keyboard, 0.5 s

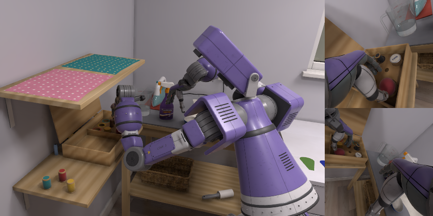R 91 493 1174, 0 100 0, -58 0 81, 96, tips 15 -12 123, 21 106 124, 4 106 125, -13 107 122. L -170 593 1173, 0 100 1, 47 1 -88, 54, tips 15 -12 124, 24 -81 125, 6 -81 126, -10 -40 66. Base. Camera 676, 2 40 92, 100 -6 0

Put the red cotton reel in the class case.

L> r5 s2 x3 thumb 0 -3 0 index -1 3 0 middle 0 3 0
